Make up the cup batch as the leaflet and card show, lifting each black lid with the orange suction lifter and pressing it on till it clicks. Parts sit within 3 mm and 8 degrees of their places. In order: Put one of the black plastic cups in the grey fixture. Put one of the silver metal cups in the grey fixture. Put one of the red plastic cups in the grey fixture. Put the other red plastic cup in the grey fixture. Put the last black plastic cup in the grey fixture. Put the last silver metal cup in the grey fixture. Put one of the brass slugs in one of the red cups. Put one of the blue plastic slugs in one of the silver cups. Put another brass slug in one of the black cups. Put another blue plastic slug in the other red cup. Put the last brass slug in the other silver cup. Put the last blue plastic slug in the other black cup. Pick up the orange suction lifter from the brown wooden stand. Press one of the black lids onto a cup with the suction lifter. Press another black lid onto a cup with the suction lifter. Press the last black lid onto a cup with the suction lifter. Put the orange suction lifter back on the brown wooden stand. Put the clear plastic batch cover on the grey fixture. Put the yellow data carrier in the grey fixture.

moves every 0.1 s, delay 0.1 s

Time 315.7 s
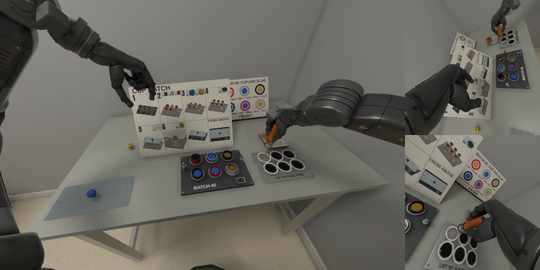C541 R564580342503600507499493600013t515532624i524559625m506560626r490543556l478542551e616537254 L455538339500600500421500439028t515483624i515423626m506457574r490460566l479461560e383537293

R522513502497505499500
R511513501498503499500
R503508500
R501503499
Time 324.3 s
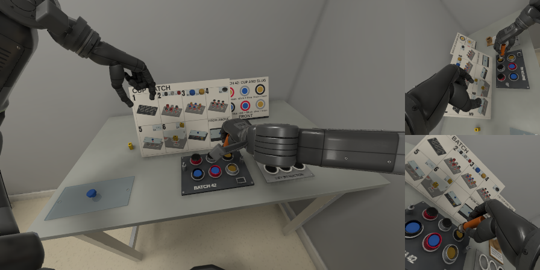C541 R523579333495595530478469593013t515531624i524559625m507560625r490543556l478542551e607533265 L455538339500600500421500439028t515483624i515423626m506457574r490460566l479461560e384537293

R552498494489504498500
R553499494489505498500
R551501494490505498500e520496473
R548503494491504497500
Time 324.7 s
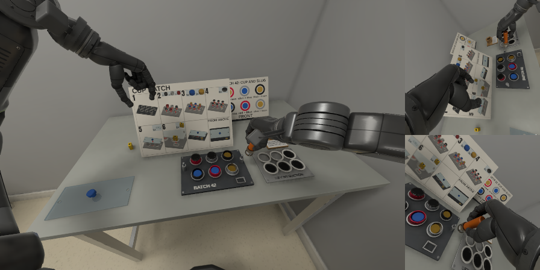C541 R544579330499599516483484597013t515531624i524559625m507560625r490543556l478542551e616532253 L455538339500600500421500439028t515483624i515423626m506457574r490460566l479461560e383537293

R541507495492503498500
R532511496493503498500
R520513497495502499500
R510512498497502499500
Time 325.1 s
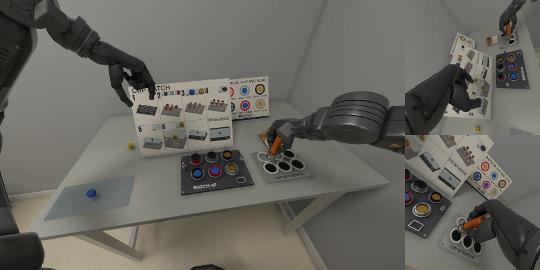C541 R559582328501600505487495599013t515531624i524559625m507560625r490543556l478542551e620534247 L455538339500600500421500439028t515483624i515423626m506457574r490460566l479461560e383537293

R503508499498501499500
R501504499
hold
hold
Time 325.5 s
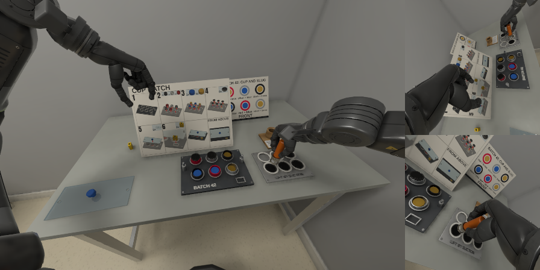C541 R560585328502600503488498599013t515531624i524559625m507560625r490543556l478542551e620535248 L455538339500600500421500439028t515483624i515423626m506457574r490460566l479461560e383537293

hold
R500505499502500500500
R499512499503500500500
R500517498i499490496m499487494
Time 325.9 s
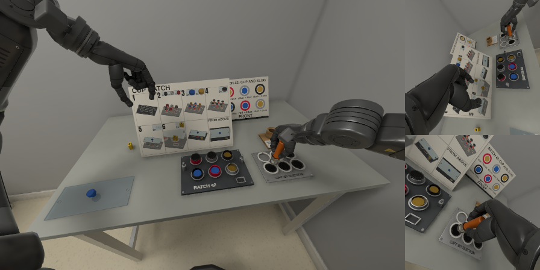C541 R560588328503600505488496599013t515531624i524559625m507560625r490543556l478542551e621536248 L455538339500600500421500439028t515483624i515423626m506457574r490460566l479461560e383537293

R500517499
R500516499
R500512499
R500507499
